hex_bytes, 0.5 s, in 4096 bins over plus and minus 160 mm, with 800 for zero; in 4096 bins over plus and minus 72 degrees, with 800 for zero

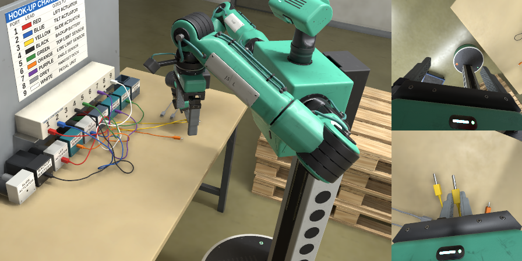R 56 1108 1743, 34 94 5, 16 0 -99, 15. L 22 564 899, 0 100 0, -25 0 97, 110. Base. Camera 1968, 4 56 83, 100 -8 0

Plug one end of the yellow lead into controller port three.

9E99E269978180395EFFF800800800800800800000800800800
